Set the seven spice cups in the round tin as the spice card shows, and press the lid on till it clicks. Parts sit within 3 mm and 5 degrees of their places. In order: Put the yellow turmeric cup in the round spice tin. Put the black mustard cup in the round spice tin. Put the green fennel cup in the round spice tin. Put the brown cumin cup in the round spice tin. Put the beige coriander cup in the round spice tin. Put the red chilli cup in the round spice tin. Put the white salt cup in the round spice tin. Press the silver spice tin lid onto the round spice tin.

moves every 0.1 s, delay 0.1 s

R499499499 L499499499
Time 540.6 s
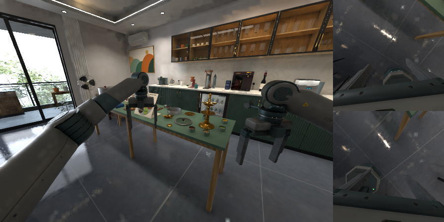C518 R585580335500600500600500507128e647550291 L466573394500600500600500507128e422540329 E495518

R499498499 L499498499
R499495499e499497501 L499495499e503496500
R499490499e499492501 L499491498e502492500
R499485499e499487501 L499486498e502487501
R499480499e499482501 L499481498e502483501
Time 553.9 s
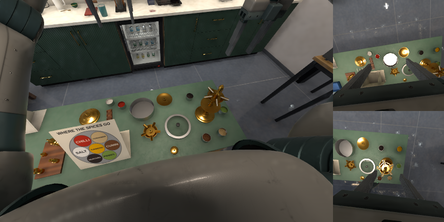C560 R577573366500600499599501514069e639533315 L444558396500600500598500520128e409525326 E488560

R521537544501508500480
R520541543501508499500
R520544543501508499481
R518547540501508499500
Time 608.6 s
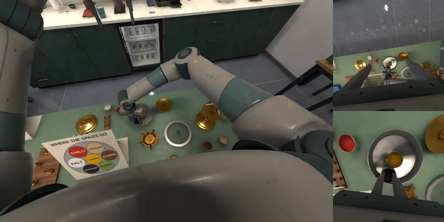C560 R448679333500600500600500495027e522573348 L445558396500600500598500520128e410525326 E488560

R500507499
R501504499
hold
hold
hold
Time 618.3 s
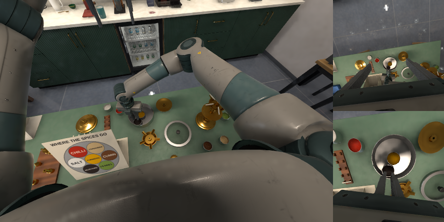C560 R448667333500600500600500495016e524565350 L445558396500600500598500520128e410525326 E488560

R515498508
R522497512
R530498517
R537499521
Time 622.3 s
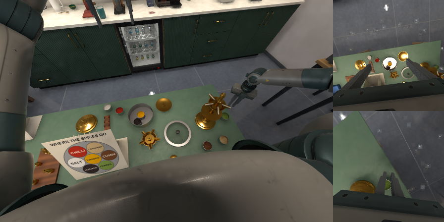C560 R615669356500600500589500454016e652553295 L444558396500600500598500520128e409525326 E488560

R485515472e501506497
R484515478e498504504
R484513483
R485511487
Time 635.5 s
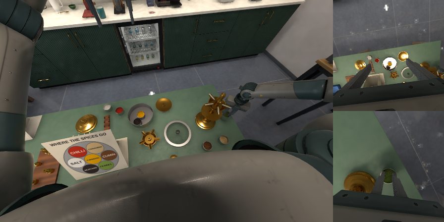C560 R608677346500600500589500454027e652555296 L444558396500600500598500520128e409525326 E488560

R517468527
R517469538
R507471552
R496475561e479495540
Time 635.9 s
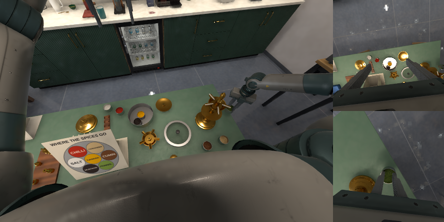C560 R613667357500600500589500454027e652553296 L444558396500600500598500520128e409525326 E488560

R483479567e470496552
R473482566e464497557
R461483560
R450484551
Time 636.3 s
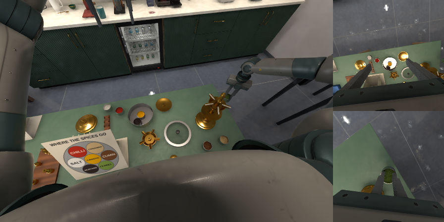C560 R608662375500600499589500454027e645552308 L444557396500600500598500520128e409524326 E488560

R440486537
R432490524
R427491512500499500500
R425492503500497500500e462498535
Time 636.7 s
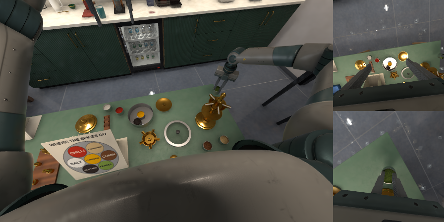C560 R590658388500600500589500454027e633551323 L444557396500600500598500520128e409524326 E488560

R425492496500495500500
R425493490501494500500
R426495486501494500500
R426496484500494500500
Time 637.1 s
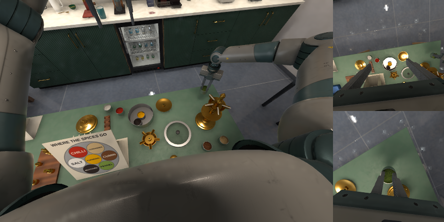C560 R566658387500600500591500458027e622552333 L444559396500600500598500520128e408525326 E488560

R426496480500494501500e459501527
R425497477500493501500e455502527
R425497472500493501500e453501526
R425496467500493500500e452503524
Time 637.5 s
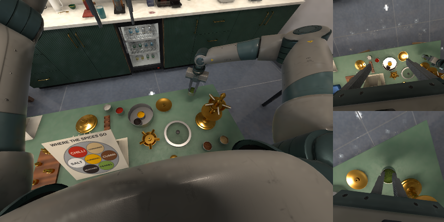C560 R542656381500600500594500465027e610552341 L444558396500600500598500520128e409525326 E488560

R427496465500494500500e449504523
R430497466500494500500e448504521
R433498465500494500500e447504519
R436499463500493501500
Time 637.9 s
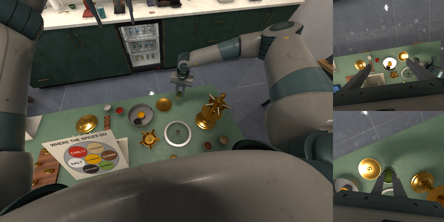C560 R519655371500600500596500471027e595552349 L445558396500600500598500520128e409525326 E488560

R437500461500493501500
R438502460500493501500
R437503459500494500500
R438503460500494500500e439510508
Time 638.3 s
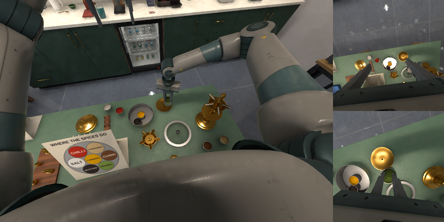C560 R497656358500600500598500480027e574555355 L445558396500600500598500520128e409525326 E488560

R440504461500494500500e440510505
R445504463500494500500e443511502
R450506465e449510500
R456507468
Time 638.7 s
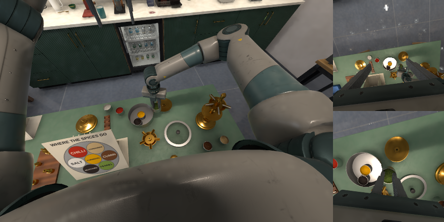C560 R478658346501600500599499486027e556558356 L445558396500600500598500520128e409525326 E488560

R461509472500499501500
R466511477
R471514482
R477516486
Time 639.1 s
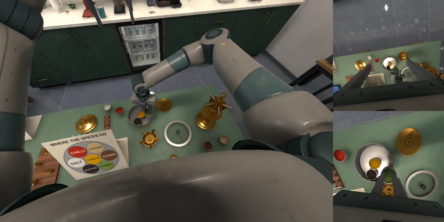C560 R467661339500600500599500486027e543561355 L445557396500600500598500520128e410524326 E488560

R484516490
R490515493
R495512496
R498509498
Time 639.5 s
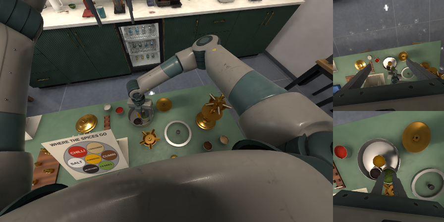C560 R462666336500600500599500486027e538565353 L445557396500600500598500520128e410524326 E488560

R499505499
hold
hold
hold
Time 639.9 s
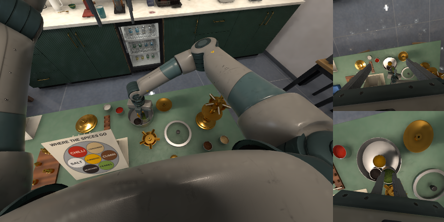C560 R462668336500600500599500486027e538567353 L445557396500600500598500520128e410524326 E488560

hold
R501499499
R502499499
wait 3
R501499499
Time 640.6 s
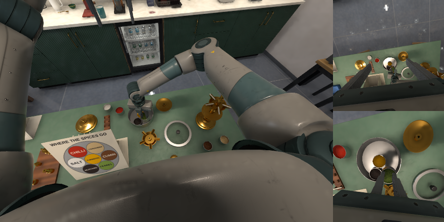C560 R462668336500600500599500486027e538567353 L445557396500600500598500520128e410524326 E488560

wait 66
R501501500
R501504500
R501507501
R501511500
R501514500
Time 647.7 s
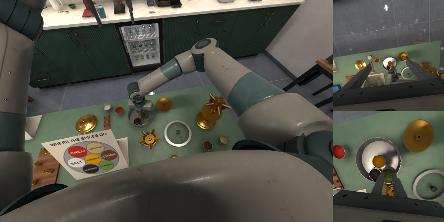C560 R462670337500600500599500487027e538568353 L445557396500600500598500520128e410524326 E488560

R501517499
R500518499
R500519499
R500517499
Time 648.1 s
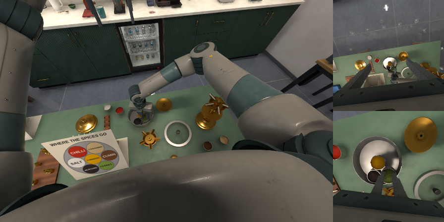C560 R462674337500600500599500486027e538571352 L445557396500600500598500520128e410524326 E488560

R500515498
R500512498
R500511499
R501508500
